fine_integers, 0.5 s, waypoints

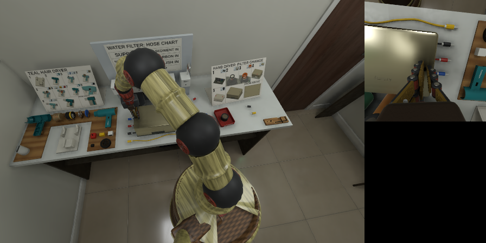R 674 119 127, 0 1 -100, 26 97 1, 6. Head -32 59. Camera 39 159 993, 43 -27 -86, -52 -85 1
67399,11914,12726,4043,31148,100,572,-5511,10284

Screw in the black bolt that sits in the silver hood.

67463,11648,12926,20002,24242,21,2,-5507,10284
